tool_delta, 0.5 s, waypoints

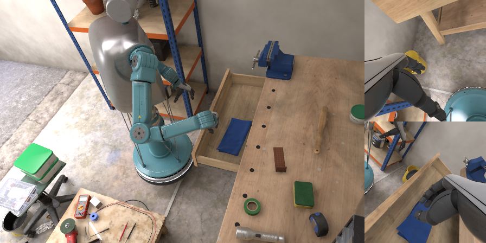R -40 1094 853, 1 100 0, 31 0 95, 19, tips 15 30 124, 21 64 125, 4 64 125. L -209 1252 1231, -26 96 -11, -88 -28 -38, 96, tips 15 12 123, 21 -106 124, 4 -106 125. Camera 1960, -13 76 64, 98 17 0

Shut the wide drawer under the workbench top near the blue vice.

R592530515501484509499t500500500i500500500m500499500 L500500500
